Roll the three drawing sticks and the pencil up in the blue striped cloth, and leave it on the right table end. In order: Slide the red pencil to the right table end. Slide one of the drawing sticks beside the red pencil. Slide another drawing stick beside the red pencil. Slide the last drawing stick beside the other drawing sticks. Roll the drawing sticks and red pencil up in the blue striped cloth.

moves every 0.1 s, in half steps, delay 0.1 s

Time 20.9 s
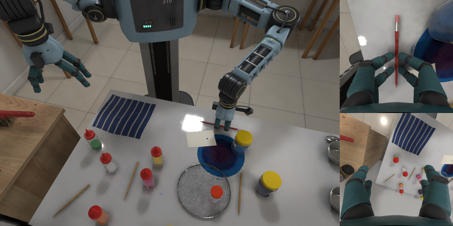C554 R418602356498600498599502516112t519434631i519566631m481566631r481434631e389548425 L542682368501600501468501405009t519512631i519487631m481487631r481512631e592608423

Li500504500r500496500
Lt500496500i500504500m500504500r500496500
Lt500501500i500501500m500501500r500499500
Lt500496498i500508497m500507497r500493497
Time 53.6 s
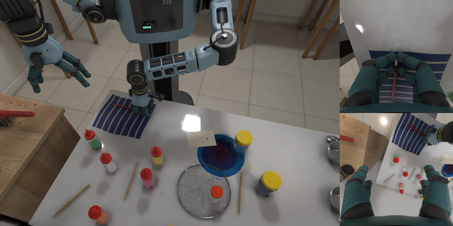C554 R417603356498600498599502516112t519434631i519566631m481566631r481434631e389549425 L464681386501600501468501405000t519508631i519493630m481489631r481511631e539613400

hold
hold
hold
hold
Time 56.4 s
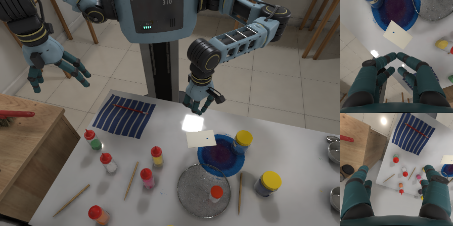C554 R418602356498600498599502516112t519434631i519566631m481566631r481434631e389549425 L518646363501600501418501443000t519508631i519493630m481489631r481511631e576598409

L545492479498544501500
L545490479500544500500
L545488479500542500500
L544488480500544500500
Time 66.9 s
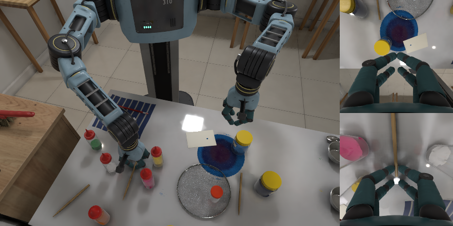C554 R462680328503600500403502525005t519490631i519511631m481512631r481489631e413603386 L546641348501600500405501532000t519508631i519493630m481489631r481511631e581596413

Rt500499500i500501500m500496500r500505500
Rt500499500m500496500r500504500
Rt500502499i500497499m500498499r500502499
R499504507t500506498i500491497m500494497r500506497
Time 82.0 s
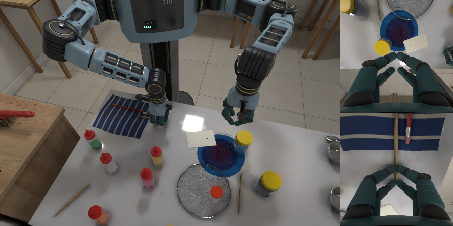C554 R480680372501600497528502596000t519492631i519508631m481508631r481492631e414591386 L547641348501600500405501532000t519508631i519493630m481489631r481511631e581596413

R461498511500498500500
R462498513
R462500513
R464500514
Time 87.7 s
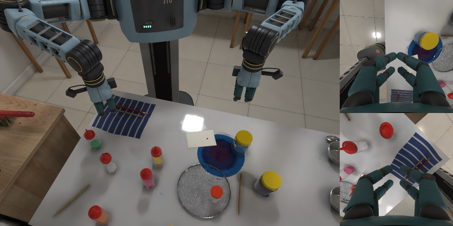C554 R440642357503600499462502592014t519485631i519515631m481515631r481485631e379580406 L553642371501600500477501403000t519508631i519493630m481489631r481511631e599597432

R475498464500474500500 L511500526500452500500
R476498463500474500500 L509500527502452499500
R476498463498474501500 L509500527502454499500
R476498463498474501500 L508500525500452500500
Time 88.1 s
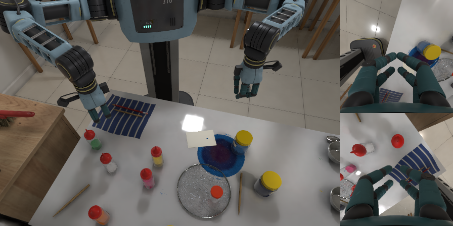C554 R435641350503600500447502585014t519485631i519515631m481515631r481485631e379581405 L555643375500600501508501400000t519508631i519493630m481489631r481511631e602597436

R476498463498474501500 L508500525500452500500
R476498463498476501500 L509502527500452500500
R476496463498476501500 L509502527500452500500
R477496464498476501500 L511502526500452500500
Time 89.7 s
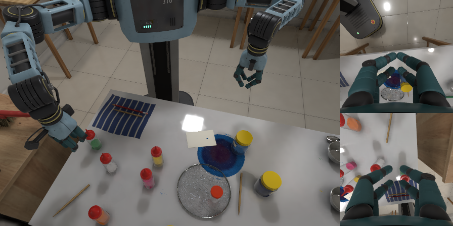C554 R421640326503600501410502543014t519485631i519515631m481515631r481485631e388585397 L561644388499600500591501459000t519508631i519493630m481489631r481511631e607599451

R496498497 L500500504500494500500
hold
hold
L499498503
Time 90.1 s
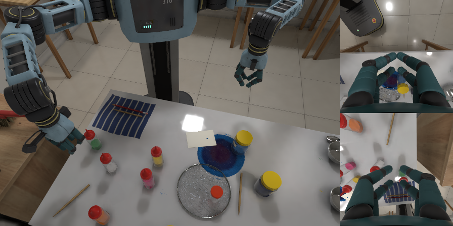C554 R420640324503600501408502540014t519485631i519515631m481515631r481485631e388585397 L562644389499600501594501465000t519508631i519493630m481489631r481511631e608599452

hold
hold
B502502498
B509508491
B519516482
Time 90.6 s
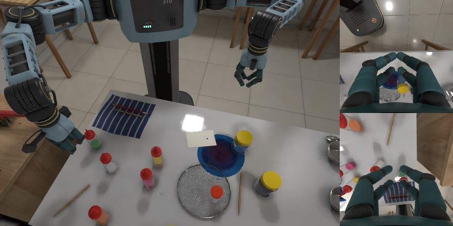C554 R420640324503600500408502540014t519485631i519515631m481515631r481485631e388585397 L562644389499600501594501465000t519508631i519493630m481489631r481511631e608599452

B528524474
B536531467
B542536461
B546539458
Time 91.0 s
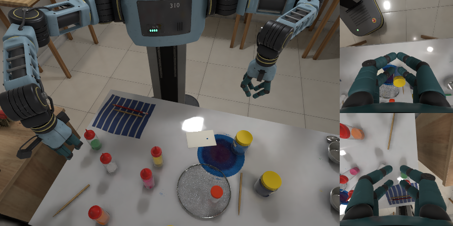C554 R419640319503600500412502547014t519485631i519515631m481515631r481485631e394585393 L566644372499600501591501458000t519508631i519493630m481489631r481511631e616599432

B548540457
B547539457
B543536460
B538532465
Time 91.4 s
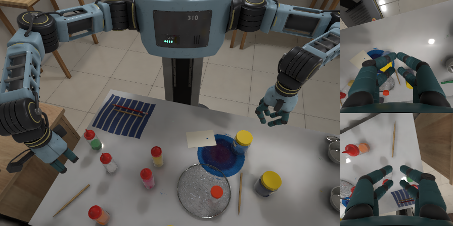C554 R419640309502600500419502558014t519485631i519515631m481515631r481485631e402585386 L571645343499600501584501446000t519508631i519493630m481489631r481511631e628599395

B531526471
B522519479
B512511488
hold
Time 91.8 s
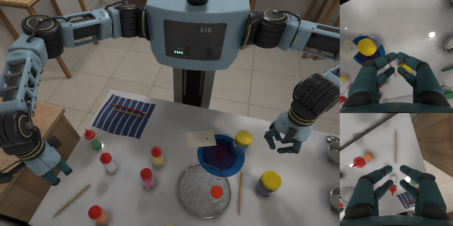C554 R417640302502600500424502565014t519485631i519515631m481515631r481485631e407585382 L571645322499600501579502439000t519508631i519493630m481489631r481511631e634599370

hold
hold
hold
hold
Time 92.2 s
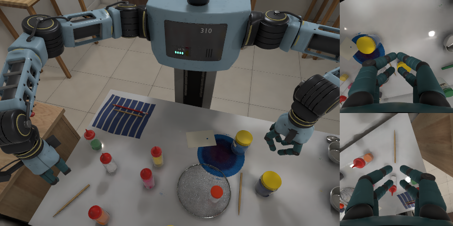C554 R416639303503600499425502566014t519485631i519515631m481515631r481485631e408585381 L571644322499600501579501438000t519508631i519493630m481489631r481511631e634599368

hold
hold
hold
R496514497
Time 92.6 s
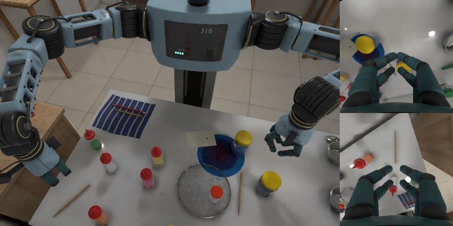C554 R416640303503600500425502566014t519485631i519515631m481515631r481485631e408585381 L571644321499600501579501438000t519508631i519493630m481489631r481511631e634599368

R493534490
R489560483
R486580480
R486594482
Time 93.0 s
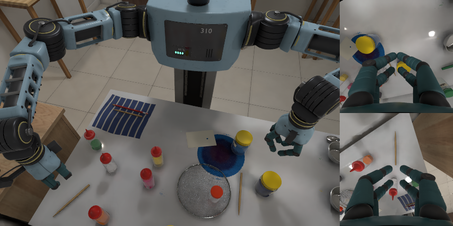C554 R415645301503600500425502566014t519485631i519515631m481515631r481485631e409587379 L571644322499600501579501438000t519508631i519493630m481489631r481511631e634599368

R487600488
R493602495
R496600502
R501588502
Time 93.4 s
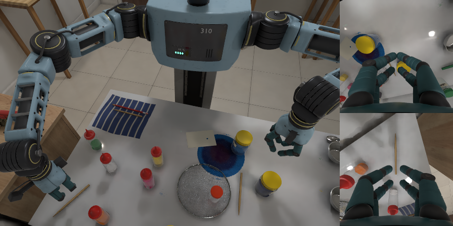C554 R413661298503600500425502566014t519485631i519515631m481515631r481485631e411594376 L571644321499600501579501438000t519508631i519493630m481489631r481511631e634599368

R502570504
R504544503
hold
R501506502
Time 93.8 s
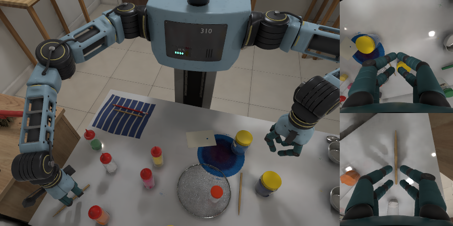C554 R413674298503600500425502566014t519485631i519515631m481515631r481485631e412600375 L571644321499600501579501438000t519508631i519493630m481489631r481511631e634599368

hold
hold
R500510500
R500520500
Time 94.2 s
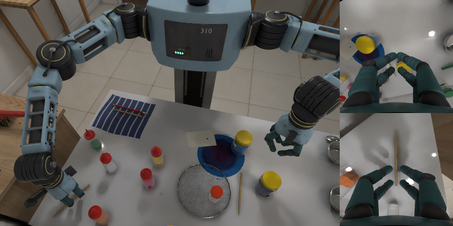C554 R413675298503600500425502566014t519485631i519515631m481515631r481485631e412601375 L571644322499600501579501438000t519508631i519493630m481489631r481511631e634599368

R501526502
R501524502
R499518503
hold
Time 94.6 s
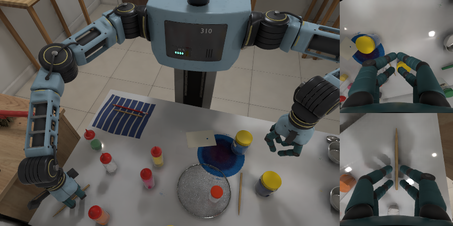C554 R414679298503600500425502566014t519485631i519515631m481515631r481485631e413603374 L571644321499600501579501438000t519508631i519493630m481489631r481511631e634599368

hold
R499502503
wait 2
Rt500504500i500496500m500495500r500506500
hold
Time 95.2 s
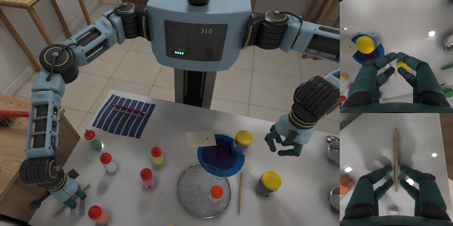C554 R413680298503600500425502566014t519485631i519515631m481515631r481485631e413603374 L571644322499600501579501438000t519508631i519493630m481489631r481511631e634599368

Rt500504500i500496500m500495500
Rt500504500i500495500m500495500r500506500
Rt500504500m500495500r500506500
Rt500504500i500496500m500495500
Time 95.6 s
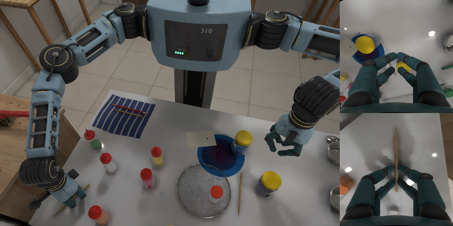C554 R413680298503600500425502566004t519490631i519510631m481510631r481491631e413603374 L571644322499600501579501438000t519508631i519493630m481489631r481511631e634599368

Rt500505500i500495500m500500499r500500499
Rt500501499i500498499m500496498r500504498
Rt500500499i500498499r500505498
hold
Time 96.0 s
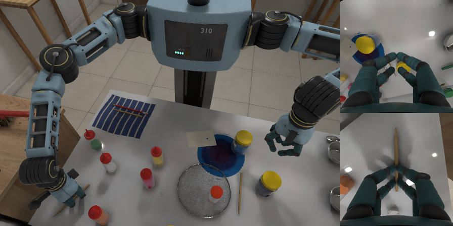C554 R413680298503600500425502566000t519493631i519508632m481509631r481492632e413603374 L571644322499600501579501438000t519508631i519493630m481489631r481511631e634599368

hold
hold
R499500512
R498500523500502500500
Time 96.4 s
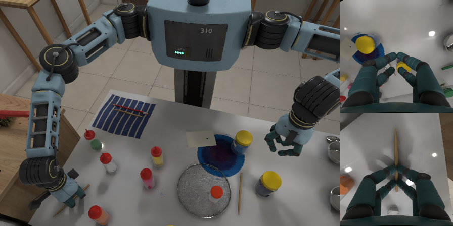C554 R413680298503600500425502566000t519492630i519508631m481508631r481493632e413603374 L571644322499600501579501438000t519508631i519493630m481489631r481511631e634599368

R495500539500506500500
R495500552500508500500
R493500557500508500500e459482543
R494500559499508498500e462482544 Le497496499
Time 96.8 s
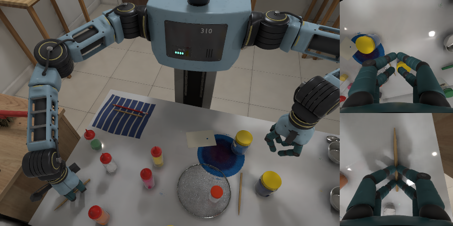C554 R413680304502600499427502568000t519492630i519508631m481508631r481493632e408602378 L571644322499600501579501438000t519508631i519493630m481489631r481511631e634599368

R495500561499510498500
R499500559502514499500
R502500557502514499500
R510502555502514499500
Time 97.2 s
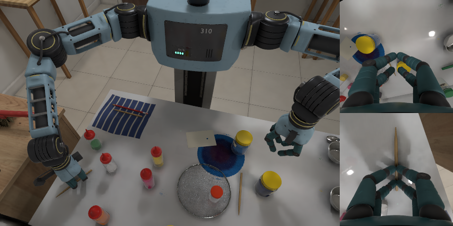C554 R412680313502600499431503573000t519492630i519507631m481507631r481495631e402599386 L571644322499600501579501438000t519508631i519493630m481489631r481511631e634598368

R519502551
R526502547502506499500
R529502539
R526502529
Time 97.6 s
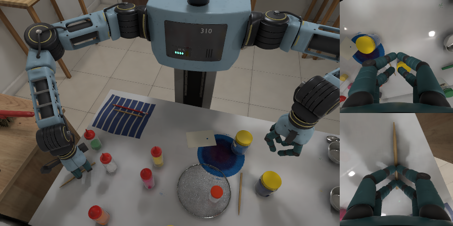C554 R415680321503600499435503576000t519492630i519507631m481506630r481495631e398598393 L571644322499600501579501438000t519508631i519493630m481489631r481511631e634598368

R517504520
hold
hold
R502502504
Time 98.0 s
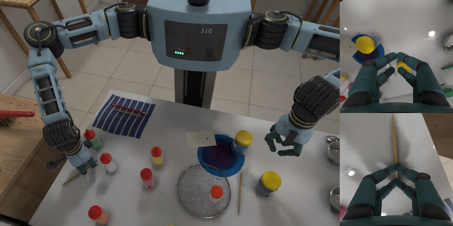C554 R418680324503600499436503577000t519492630i519507631m481506630r481496631e397598395 L571644322499600501579501438000t519508631i519493630m481489631r481511631e634598368

hold
hold
R498498501i500500499r500500499
R496492497t500497500i500503500m500503500r500496500
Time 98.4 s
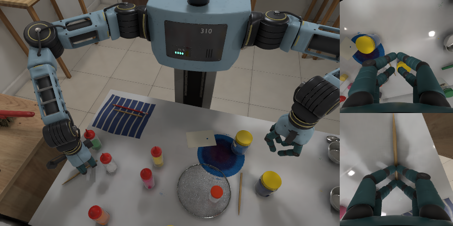C554 R418680324503600499436502577000t519492630i519507631m481506630r481495631e397598395 L571644322499600501579501438000t519508631i519493630m481489631r481511631e634598368

R488492490t500494501i500507501m500507501r500491501
R479492481498498501500t500493501i500507501m500509501r500491501
R465496471
R453496461500496500500i500503500m500504500r500496500
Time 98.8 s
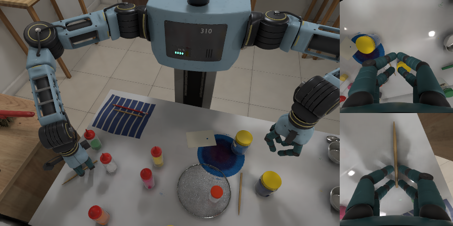C554 R415679322503600499435502576012t519486631i519514631m481514631r481487631e397598394 L571644322499600501579501438000t519508631i519493630m481489631r481511631e634598368

R447498458
R447498458500496500500
R453498466
R464496474498498501500
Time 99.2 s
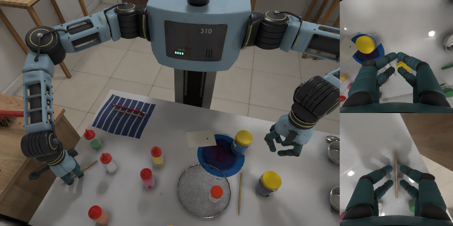C554 R407679315503600500434502575014t519485631i519515631m481515631r481485631e399599390 L571644321499600501579501438000t519508631i519493630m481489631r481511631e634598368

R478496484
R490498494
hold
hold
